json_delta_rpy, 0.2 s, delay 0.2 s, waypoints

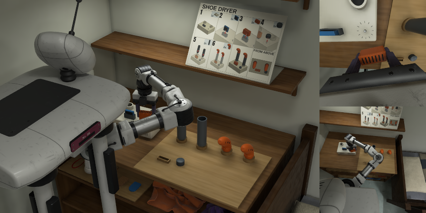R 708 64 969, -1 -1 -100, 25 -97 1, 64. Base. Camera -778 -937 2064, 73 46 -51, 51 -86 -3

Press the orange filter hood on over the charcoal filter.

{"arm": {"position": {"x": 29.6, "y": 83.6, "z": 10.0}, "rotation": {"roll": 0.4, "pitch": -0.4, "yaw": -7.8}, "grip": 0.50}, "base": {"forward": 0.2, "left": 0.1, "turn_left": 0.0}}
